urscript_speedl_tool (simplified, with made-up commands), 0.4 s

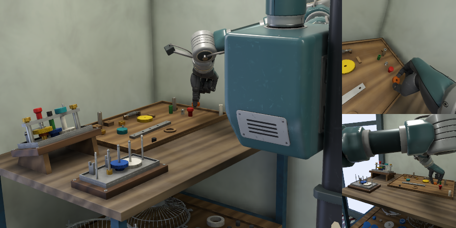R 66 446 1722, -13 99 5, 21 -2 98, 9, tips 16 29 124, 16 62 125, 7 45 63, -10 43 56, -22 42 51. Camera 518, -1 27 96, 100 3 0

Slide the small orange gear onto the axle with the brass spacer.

speedl(in_tool([0.060, -0.140, -0.055, 0.06, 0.02, -0.40]), a=5)
rq_move(255)
set_thumb([0.000, 0.000, 0.000])
set_index([0.000, 0.000, 0.000])
set_middle([0.000, 0.000, 0.000])
set_ring([0.000, 0.000, 0.000])
set_little([0.000, 0.000, 0.000])
